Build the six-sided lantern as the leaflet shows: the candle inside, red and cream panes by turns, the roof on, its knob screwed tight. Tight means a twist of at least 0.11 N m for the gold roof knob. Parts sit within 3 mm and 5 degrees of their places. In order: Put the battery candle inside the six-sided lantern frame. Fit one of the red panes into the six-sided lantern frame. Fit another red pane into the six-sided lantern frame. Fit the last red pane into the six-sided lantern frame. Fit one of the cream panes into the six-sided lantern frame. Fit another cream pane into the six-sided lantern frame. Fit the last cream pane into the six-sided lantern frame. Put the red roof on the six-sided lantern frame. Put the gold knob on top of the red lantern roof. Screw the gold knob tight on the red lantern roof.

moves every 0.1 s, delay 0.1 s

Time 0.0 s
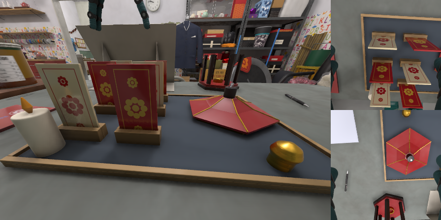C525 R558466292500600500400500509126t500425646i512574647m488574647e619442267 L467482343500600500600500491126t500575645i512426647m488426647e409451304 E505525

hold
R500497500 L500497500
R500491499e500491498 L500490500e501495500
R500483499501500500500e500482497 L500482499501500500500e502488499
R500476499e499476496 L500475499e502480497
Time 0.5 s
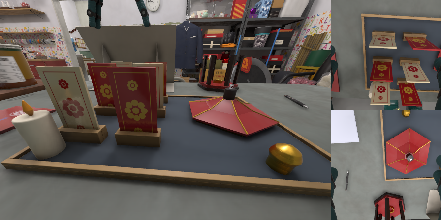C526 R560462295500600500400500508126t500425646i512574647m488574647e620441270 L468479345500600500600500492126t500575645i512426647m488426647e410450306 E505525

R500471499e497475497 L500471499e504476497
R500474500e497478498 L500473500e504478497
R500480500e498481498 L500479500e503481497
R500482500501500500500e499481497 L500481500501500500500e501480496
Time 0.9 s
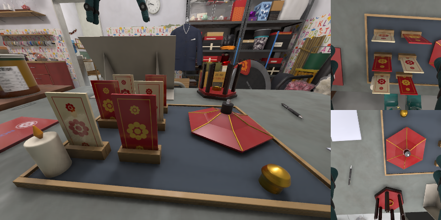C526 R559461297500600501400500508126t500425646i512574647m488574647e619441271 L467477347500600501600500493126t500575645i512426647m488426647e412451307 E505525

R500480499e499478495 L500480500e501478495
R500479499e499478495 L500479500e502477494
R500480500e498477495 L500481500e503477494
R500483501499500500500e498478494 L500483500499500500500e503477493
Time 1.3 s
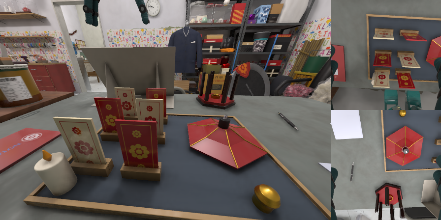C525 R560457291500600502400500509126t500425646i512574647m488574647e619436263 L469473342500600502600500491126t500575645i512426647m488426647e413446301 E505525

R500490502e499482494 L500492501e503482493
R500499502499500500500 L500501502499500500500
R500502502 L500504501
L500505500499500500500
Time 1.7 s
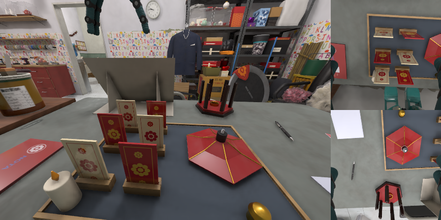C526 R560471291500600500400500508126t500425646i512574647m488574647e618446260 L468487341500600500600500492126t500575645i512426647m488426647e414455297 E505525

hold
hold
E498502
E481518
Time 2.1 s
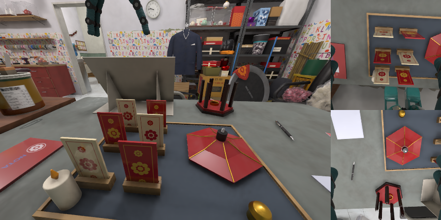C526 R561465293500600500400500509126t500425646i512574647m488574647e619441262 L469482343500600500600500492126t500575645i512426647m488426647e415451299 E505525

E451546
E418577
E395598
E391602
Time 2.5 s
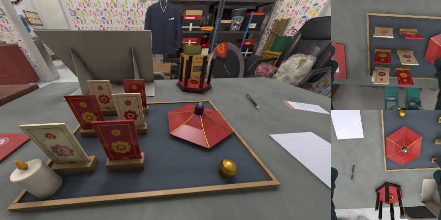C535 R542463301500600500400500493126t500425646i512574647m488574647e605439280 L444480337500600500600500507126t500575645i512426647m488426647e397449285 E492537

E408586
E441555
hold
hold
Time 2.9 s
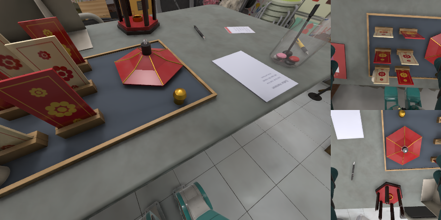C556 R516454318500600500411500454126t500425646i512574647m488574647e583430324 L412471312500600500589500546126t500575645i512426647m488426647e390440246 E471557

hold
hold
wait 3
B499498504
B497494512
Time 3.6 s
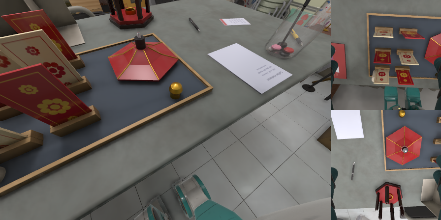C558 R512454318500600500414500449126t500425646i512574647m488574647e578430327 L409471306500600500586500551126t500575645i512426647m488426647e390440239 E470558

B495489522
B493485531
B491481539
B489478547
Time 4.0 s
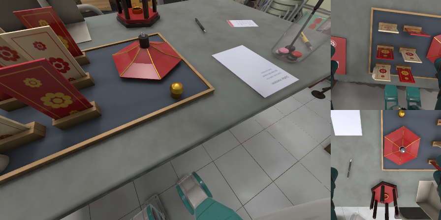C558 R512453319500600500414500449126t500425646i512574647m488574647e579429328 L409470307500600500586500551126t500575645i512426647m488426647e390439241 E470558

B488474554
B487470561
B486467567
B485465572
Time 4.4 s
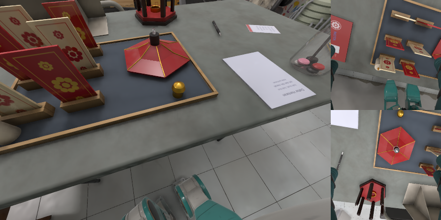C558 R512454321500600500414500448126t500425646i512574647m488574647e579430330 L409471308500600500585500552126t500575645i512426647m488426647e389440244 E470558

B484463576
B484462578
B484461580
B483460581
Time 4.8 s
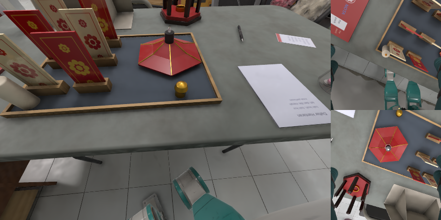C558 R508457320500600500415500448126t500425646i512574647m488574647e575433328 L405474306500600500585500552126t500575645i512426647m488426647e386443242 E470558

B483460582
B484461580
B484462578
B484463576
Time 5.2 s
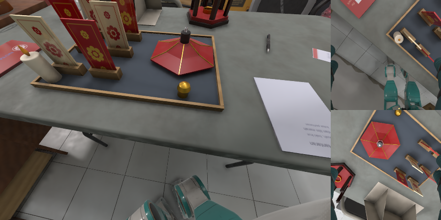C558 R512455319500600500415500448126t500425646i512574647m488574647e578431327 L408472305500600500585500552126t500575645i512426647m488426647e389441241 E470558

B485465572
B486468566
B487471560
B488474554
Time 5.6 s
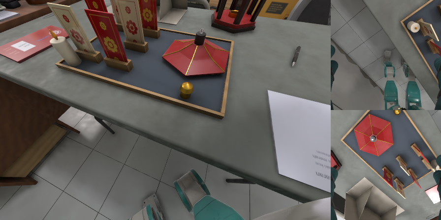C558 R514453321500600500414500448126t500425646i512574647m488574647e580429329 L410470308500600500586500552126t500575645i512426647m488426647e391439243 E470558

B490478546
B492481539
B493486530
B495490521
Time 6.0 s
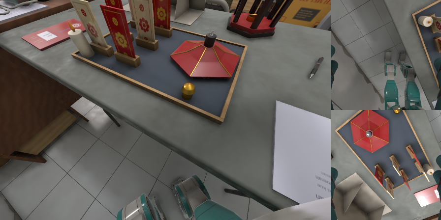C558 R512454320500600500414500449126t500425646i512574647m488574647e578430328 L409471307500600500586500551126t500575645i512426647m488426647e389440241 E470558

B497494512
hold
hold
hold
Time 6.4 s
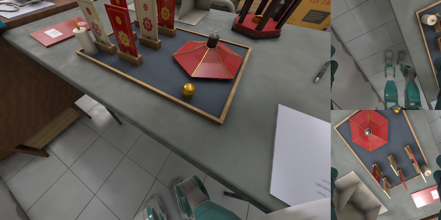C558 R513454319500600500413500450126t500425646i512574647m488574647e578430327 L409471308500600500587500550126t500575645i512426647m488426647e389440241 E470558

hold
hold
hold
E494486
